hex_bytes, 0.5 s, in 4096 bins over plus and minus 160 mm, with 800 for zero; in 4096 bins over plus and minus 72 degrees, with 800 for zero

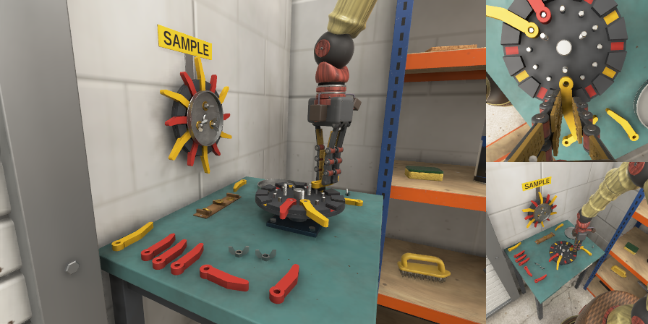R 196 158 602, 0 100 0, -52 0 85, 15. Base. Camera 260, 0 21 98, 100 0 0

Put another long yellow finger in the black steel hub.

7FE7FF862800800800ED3800800800
